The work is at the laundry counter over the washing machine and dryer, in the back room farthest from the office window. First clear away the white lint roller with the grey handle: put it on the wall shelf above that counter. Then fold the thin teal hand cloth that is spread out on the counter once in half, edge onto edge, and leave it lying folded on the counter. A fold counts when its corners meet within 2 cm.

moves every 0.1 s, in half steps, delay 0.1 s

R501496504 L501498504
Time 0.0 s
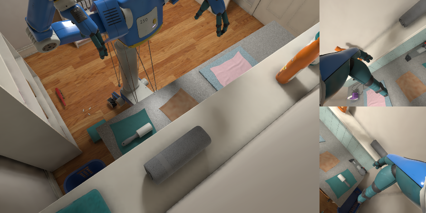C565 R452641374500600500571500430096t515488623i521606624m504606625e394663401 L557643405500600500429500570096t515512623i521394624m504394625e575628491

B500498495
B500492482
R497498503 B499484464
L488496498 B498478449
B497473438
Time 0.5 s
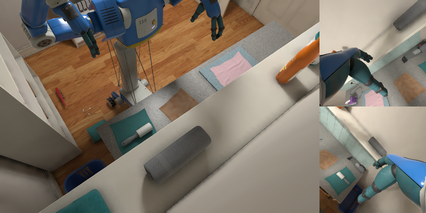C565 R439641375499600500564500423096t515488623i521606624m504606625e380663406 L547643396499600500436500577096t515512623i521394624m504394625e569628478

B497470433
B498471434
B498475440
B498480452
B499487469
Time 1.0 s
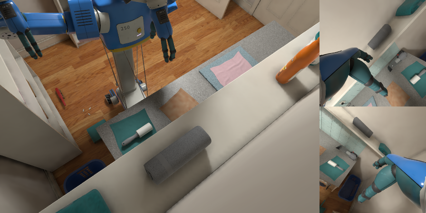C565 R393643375501600501546500411096t515488623i521606624m504606625e350663421 L503643372501600501454500589096t515512623i521394624m504394625e550628451

hold
hold
hold
hold
hold
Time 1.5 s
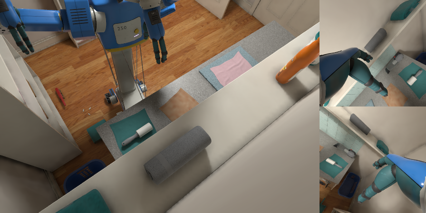C565 R396641379499600500544500410096t515488623i521606624m504606625e348662422 L506642373499600500456500590096t515512623i521394624m504394625e550628449

hold
hold
hold
hold
hold
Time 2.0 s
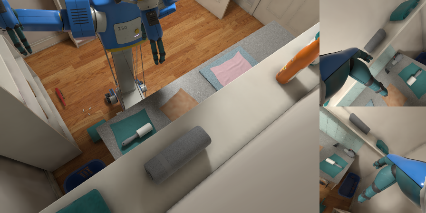C565 R392642377501600500544500410096t515488623i521606624m504606625e347663423 L501642372500600500456500590096t515512623i521394624m504394625e548628448

hold
R516518504t500506501i500494501m500493500 L510520504t500496501i500505501m500505500
R514546500t500512501i500488501m500488500 L502544500500498500500
R512578492t500512501i500486501m500488500 L494574494i500507501m500505500
R512594488t500513500i500489500m500488500 L488590490500496500500t500494500m500505500
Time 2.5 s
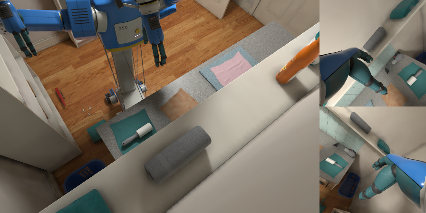C565 R395649377500600500544500410081t515498624i521594626m504596625e344668425 L503650372500600500455500589094t515508624i521400625m504399625e550631447

R514608484t500512500i500489500m500488500 L486604488t500496501i500502500m500501500
R518612486t500512500i500489500m500488500e472554544 L488608488500496500500t500487502i500506501m500504500
R522614486500498500500t500513500i500489500m500488500e476546546 L492612488t500496501i500502500m500502500
R524610488t500511500i500489500m500488500 L494608490500496502500t500490501i500506501m500504500
R524612490t500510500i500495500m500493500 L496610492498496502500t500502499i500499500m500501500
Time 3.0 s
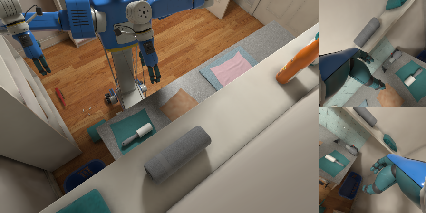C565 R399677372499600500545501411046t515516624i521577626m504578625e338679435 L500676368500600501453500588078t515498626i521406626m504403625e555640441

R524612490t500502500i500494500m500495500e488552526 L494610492t500496500i500504500m500503500
R524612488t500502500m500497500e490550522 L494610490500496500500t500507499i500496499m500499500
R522612486m500499500 L492608490
R520612486500498498500t500509498i500494498m500497499 L490610488500496500500
R520612486t500503500i500498500m500499500 L492610488
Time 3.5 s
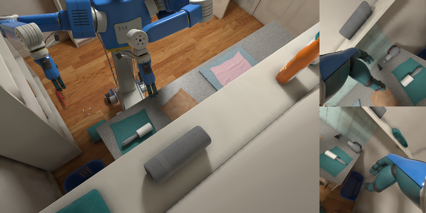C565 R405705369500600501545501411034t515522624i521570625m504572625e336689440 L498704364500600500450500587084t515502625i521404626m504403625e555651434

R522612488498498500500t500501500i500501500 L492610490500496500500
R522612488t500497501e502528504 L492610492500496500500
R522610488 L492608490498496500500
R522612486 L492610488498496502500
R522614486 L492610488
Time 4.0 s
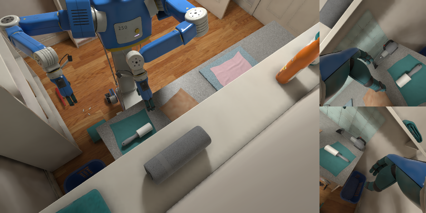C565 R409733365500600500546500411034t515523625i521571625m504571625e336694441 L496731361500600500447500585085t515503625i521403625m504403625e552664427

R522614486 L494610488500496500500
R522610486498498500500e508490462 L494608490500496500500e482538486
R520612486 L494610490498496500500e470566478
R520612486 L492608488498496500500e470576480
R520612484 L490610490
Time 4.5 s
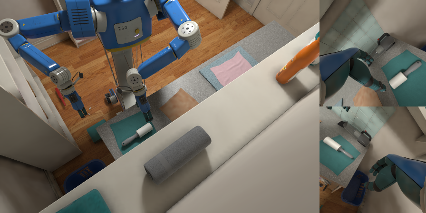C565 R415761361500600500547500412034t515522625i521571625m504571625e339694432 L494758358500600500444500583085t515503625i521403625m504403625e546679422

R520610482 L492608488498496500500
R520610484 L494608490498496500500
R518604486 L494598492
R518596490500498500500 L494588494500498500500
R516578492 L494572494500498500500
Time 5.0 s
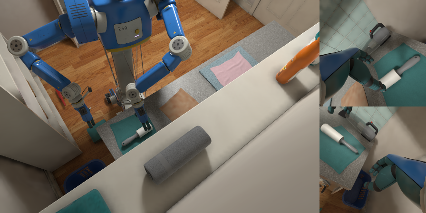C565 R419788356500600500547500412034t515522625i521571625m504571625e344714426 L492784354500600500442500582085t515503625i521403625m504403625e538696420

R514564494 L496560496
R510548496 L498546496498498500500
R508534498 L500532498
R504518500 L500516502
hold
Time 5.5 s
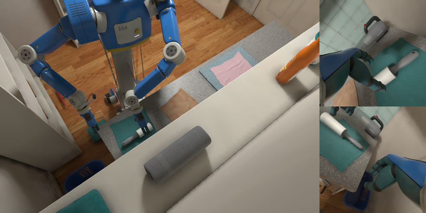C565 R422799355500600500548500412034t515522625i521571625m504571625e348724426 L491795353500600500441500581085t515503625i521403625m504403625e533704420

L500498504
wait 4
R500494504 L500494504
hold
R500494506
hold
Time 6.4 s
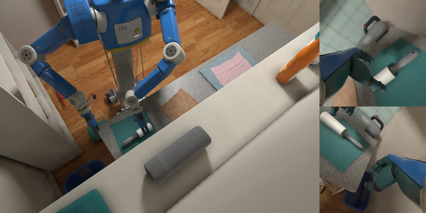C565 R421799355500600500547500412034t515522625i521571625m504571625e348724426 L491795353500600500441500581085t515503625i521403625m504403625e533704420

hold
hold
L502516502t500497500i500505500m500505500
L502536502
L502558504i500505500m500505500
L502562502t500497499i500505500m500505500
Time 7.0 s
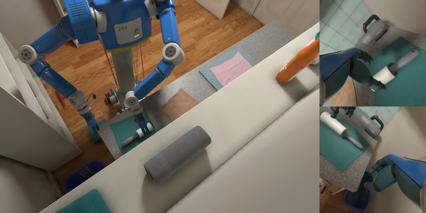C565 R421799355500600500547500412034t515522625i521571625m504571625e348724426 L491799353500600500441500581078t515500625i521408625m504407625e531708421

L502560502i500505500m500505500
L502550500t500497500i500505500m500505500e480554518
L502538502t500495500i500505500m500505500e486550518
L502530504t500494500i500505500m500505500e488540516
R502496502 L502514504i500505500m500505500e490520508
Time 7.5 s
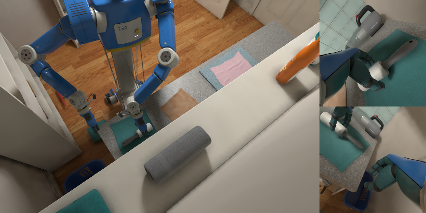C565 R421799355500600500547500412034t515522625i521571625m504571625e348724426 L491813352500600500441500581065t516495624i521415625m504415625e526720424

Lt500495500i500505500m500505500
Lt500495500i500505500m500505500
Lt500495500i500505500m500505500
Lt500495500i500505500m500505500
Lt500495500i500505500m500505500
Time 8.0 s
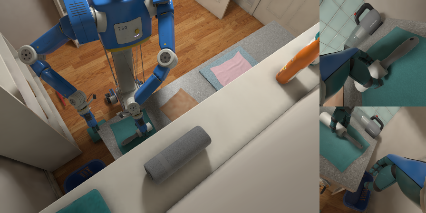C565 R421799355500600500547500412034t515522625i521571625m504571625e348724426 L491814352500600500441500581051t516488624i521422625m504422625e526720424

Lt500498500i500501500m500501500
Lt500493499i500504499m500501499
Lt500487499i500507499m500503499
Lt500486499i500508499
Lt501486499i500509499m500506499
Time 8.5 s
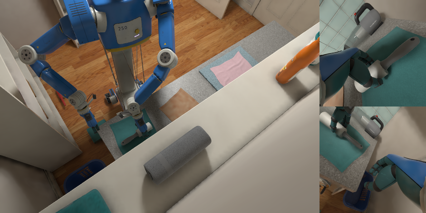C565 R421799355500600500547500412034t515522625i521571625m504571625e348724426 L491814352500600500441500581047t515486624i521424625m504423625e526720424

Li500510499
hold
hold
L502472502e512494498
L502444502
L506410504
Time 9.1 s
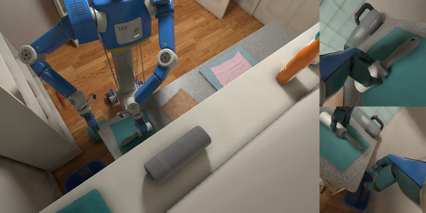C565 R421799355500600500547500412034t515522625i521571625m504571625e348724426 L491812352500600500441500581047t516486625i521425626m504424625e529719424

L510388508
L518376510498500500500
L524370512498500498500
L530372516498500498500
L536374518498500498500e560426508
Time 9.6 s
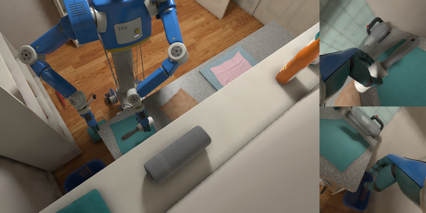C565 R421799355500600500547500412034t515522625i521571625m504571625e348724426 L495785354501600498441502581047t516486625i521425626m504424625e543700422

L544380522498500496500
L550382524496500496500
L556384526496500496500
L560386528496500496500
L560386528496500496500
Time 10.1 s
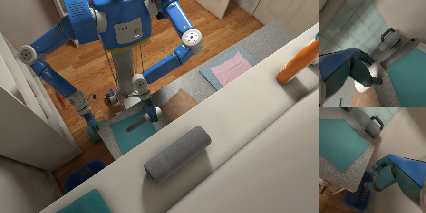C565 R421799355500600500547500412034t515522625i521571625m504571625e348724426 L506757358503600495442506581047t516486625i521425626m504424625e558682427

L560388528496500496500
L560388528496500496500e556448548
L562390528494500496500e554454552
L562390530494500496500
L562390528496500496500
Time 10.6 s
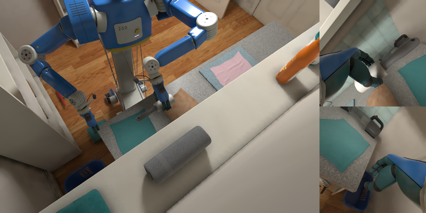C565 R421799355500600500547500412034t515522625i521571625m504571625e348724426 L520731364506599490442511581047t516486625i521425626m504424625e572668440

L560388528496500496500
L560388528496500496500
L560390530494498494500
L560390530
L560390528494500496500
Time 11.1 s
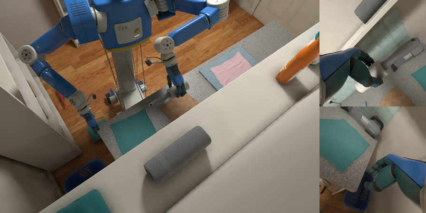C565 R421799355500600500547500412034t515522625i521571625m504571625e348724426 L535705370510599486442517580047t516486625i521425626m504424625e580656455

L562390528494500496500
L564392524494500496500
L570394518496500496500
L580404506496500496500
L588414490494500496500
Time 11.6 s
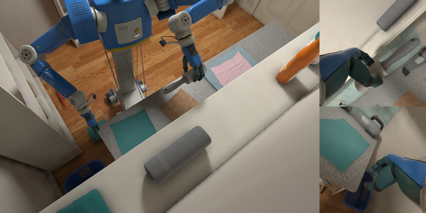C565 R421799355500600500547500412034t515522625i521571625m504571625e348724426 L551680375513598482443522579047t516486625i521425626m504424625e584649469

L598438470
L604456450496500496500
L604484436
L598500426
L588514426
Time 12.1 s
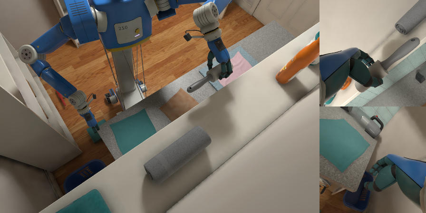C565 R421799355500600500547500412034t515522625i521571625m504571625e348724426 L574669364515597480444525579047t516486625i521425626m504424625e585651468

L578518430
L566518440
L552514450
L540510462
L528508474
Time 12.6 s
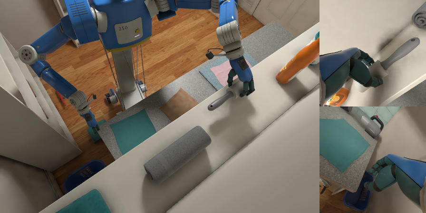C565 R421799355500600500547500412034t515522625i521571625m504571625e348724426 L591673348515597480444525579047t516486625i521425626m504424625e581656458

L516504488
hold
hold
hold
hold
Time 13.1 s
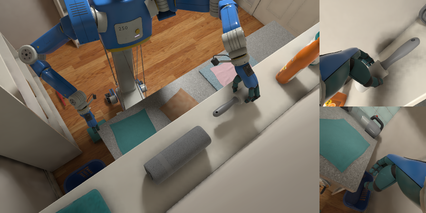C565 R421799355500600500547500412034t515522625i521571625m504571625e348724426 L594674345515597479444526579047t516486625i521425626m504424625e581656456

hold
hold
L500496506
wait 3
L500498504
L500504504t502485498i499509498m500504499
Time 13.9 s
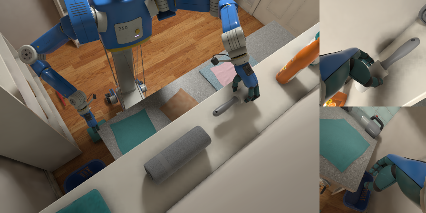C565 R421799355500600500547500412034t515522625i521571625m504571625e348724426 L594674346515597479444526579047t516486625i521425626m504424625e581656456

L500508504
L500510504
L502508504
L502510506
L500510506
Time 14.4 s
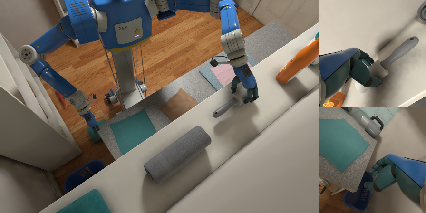C565 R421799355500600500547500412034t515522625i521571625m504571625e348724426 L594677346515597479444526579047t516486625i521425625m504424625e582657457

L500510504
L500510504t500485498
L500510504
L500510504
L500508504
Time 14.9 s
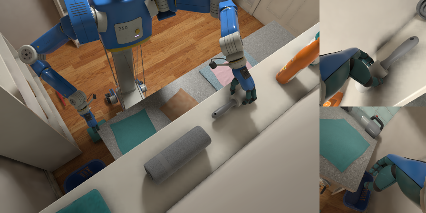C565 R421799355500600500547500412034t515522625i521571625m504571625e348724426 L594680346515597479444526579047t516486625i521424625m504424625e583659457

L500496504
hold
hold
hold
hold
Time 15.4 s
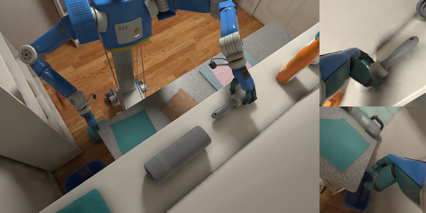C565 R421799355500600500547500412034t515522625i521571625m504571625e348724426 L594680346515597479444526579047t516486625i521424625m504423625e582659457

hold
L500498504t500488499i500508499
Lt500495500i500503500m500502500
Lt500501500i500499500m500499500
Lt500503500i500497500m500497500
Lt500504500i500495500m500495500
Lt500510500i500488500m500489500
Lt500507500i500490500m500491500
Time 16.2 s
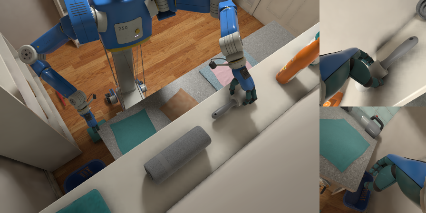C565 R421799355500600500547500412034t515522625i521571625m504571625e348724426 L594680346515597479444526579059t516491625i521417626m504418626e582659457

Li500494500
L500496504t499500500
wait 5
L502498504
hold
L504498506
hold
hold
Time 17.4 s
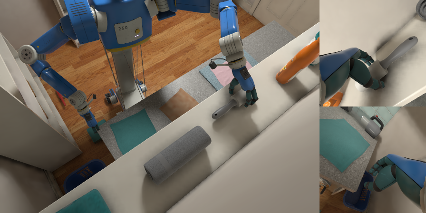C565 R421799355500600500547500412034t515522625i521571625m504571625e348724426 L594680346515597479444526579068t515495625i521411626m504412625e582659457

hold
R504498504 L496474508t500493500i500509500m500510500
R506498504 L492448516t500490500i500511500m500512500
R510500506 L478424534t500490500i500511500m500512500
R508500506 L464424556t500490500i500510500m500505500
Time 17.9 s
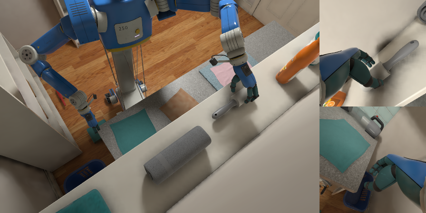C565 R422799355500600500547500412034t515522625i521571625m504571625e348724426 L593673348515597479444526579049t515487625i521422626m504423625e582655458

R510500508 L446442578t500491500i500506500m500505500
R512500508 L438470594t500501500i500502500m500501500
R514500510 L432494602t500494499i500506499m500506499
R516502508 L430502604t500499500i500502500m500501500
R516502506 L428516598t501491498i500506499m500502499
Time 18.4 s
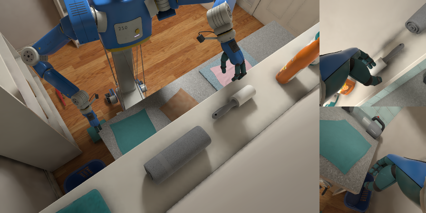C565 R425800357500600500547500412034t515522625i521571625m504571625e350727426 L577665368516596478444527578034t515479624i521430625m504429625e587651473

R518504506 L424528592502500502500t500499500i500498500m500500501
R518504508 L422548578504502504500
R518504508 L422564564
R518504508 L428582546506502504500
R520504508 L432592532506502504500m500500499e502510488
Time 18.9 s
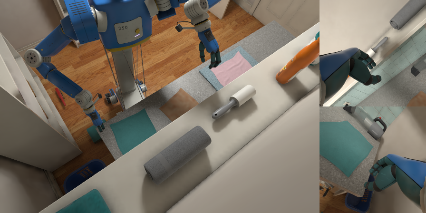C565 R429802358500600500547500412034t515522625i521571625m504571625e352731426 L559678386514597480444525579034t515477624i521429625m504429626e589652481

R520504508 L438602516506502504500
R520504506 L442604508506502504500
R518504508 L444606504506504504500
R516504508 L446604504506504504500
R516502508 L444606504504504504500
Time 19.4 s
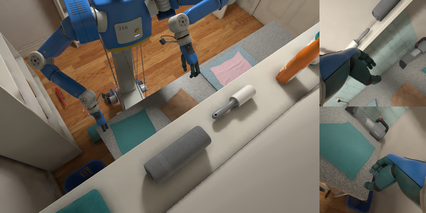C565 R434804359500600500547500412034t515522625i521571625m504571625e355735426 L545703388511598484446519582034t515477624i521428625m504429625e589658472

R518502508 L444606504504502504500
R516502508 L446604504504502504500
R516504508 L446606504506502504500e482546436
R514502508 L444606504504504504500
R514502508 L444604504504504504500
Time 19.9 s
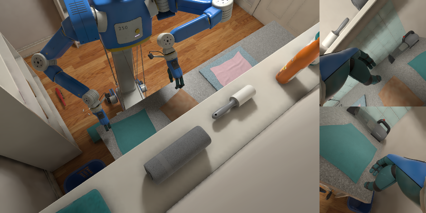C565 R437805361500600500547500412034t515522625i521571625m504571625e357738426 L531730388508599488447514583034t515477624i521428625m504429625e586669457

R514502506 L446604504504504504500
R514502506 L446604504504502504500
R512500506 L446604504504502502500
R512500508 L446604504504502502500
R512500506 L446604504504504504500
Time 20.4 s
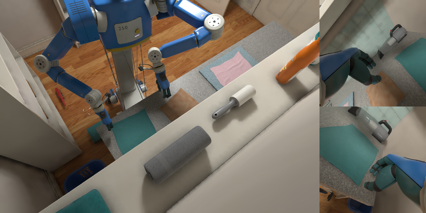C565 R440806362500600500547500412034t515522625i521571625m504571625e359741426 L518755388505600492448510585034t515477624i521428625m504429625e577686443

R510502506 L446606504504504504500
R510500506 L446606506504504504500
R510500506 L446606506504502504500
R510500506 L446604504504502504500
R508500506 L446602504504502504500
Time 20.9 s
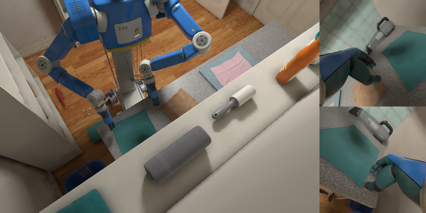C565 R443807362500600500547500412034t515522625i521571625m504571625e361743426 L504782388502600496450505586034t515477624i521428625m504429625e566704434

R508500506 L448596504504504502500
R508498504 L454588504504504502500
R508498504 L460576504
R506498504 L468562504502502502500
R506500506 L476548504
